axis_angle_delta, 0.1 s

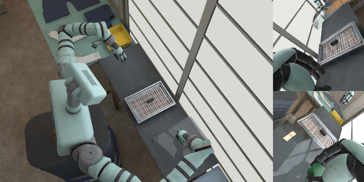R 556 -246 144, 1 1 -100, -21 98 1, 15, tips 13 24 104, 18 52 105, 4 53 105. L 384 283 169, 9 -11 -99, -63 76 -15, 22, tips 13 -22 104, 18 -56 105, 3 -57 105. Base. Camera 270 -467 1308, 12 42 -90, 96 -28 -1

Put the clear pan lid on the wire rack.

right position: -0.6 2.4 0.1; rotation: 0.91 -0.41 -0.04 0.9; gripper: 0.0; thumb: 0.2 1.9 -0.7; index: -0.1 -1.4 -0.5; middle: 0.0 -0.7 -0.3
left position: 0.0 0.0 0.0; gripper: 2.2; thumb: 0.0 0.0 0.0; index: 0.0 0.0 0.0; middle: 0.0 0.0 0.0
